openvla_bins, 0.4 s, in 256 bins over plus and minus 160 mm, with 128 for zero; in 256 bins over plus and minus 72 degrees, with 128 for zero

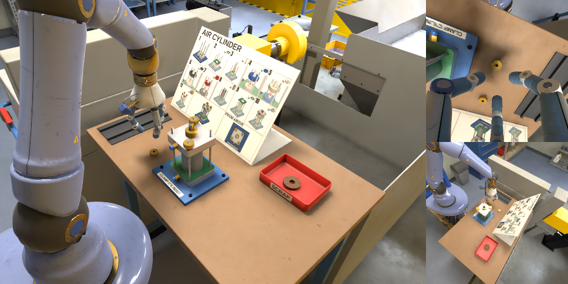R -176 -39 898, -3 78 63, -52 -55 65, 42, tips 0 -29 146, 25 15 146, -25 15 147. Base. Camera 646, 3 -77 -64

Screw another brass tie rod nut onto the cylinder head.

127 153 148 128 128 128 75 128 128 128 128 128 128 128 128 128 128 128 128
